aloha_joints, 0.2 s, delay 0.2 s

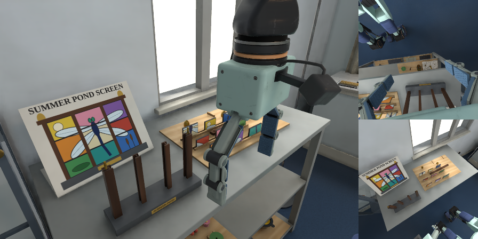R joints -23 13 26 114 -7 54 53, 314 297 258, 0 0 -100, 0 100 0, 138. Torso joints 380. Base. Camera 189 569 504, 62 -63 -46, -72 -69 -3
[-0.408, 0.234, 0.451, 1.996, -0.126, 0.938, 0.923, 1.00, 0.380, 0.000, 0.000, 0.000]

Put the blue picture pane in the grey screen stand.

[-0.404, 0.241, 0.449, 1.990, -0.125, 0.939, 0.916, 1.00, 0.380, 0.012, -0.002, 0.000]
